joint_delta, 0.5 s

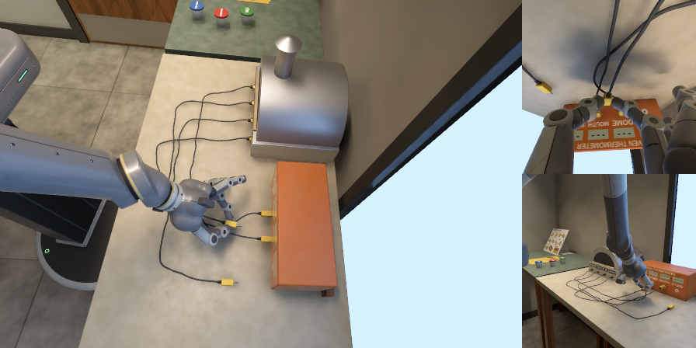R joints 48 53 37 122 26 -23 -136, 640 -86 63, 58 8 -81, -3 100 8, 11, tips 0 -20 176, 30 110 168, 0 14 178, -30 110 168. Torso joints 905. Camera 699 -285 738, 1 46 -89, 99 15 9

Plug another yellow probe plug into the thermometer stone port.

R550505489470457548497490t500503499i500500500m500497498r500499500
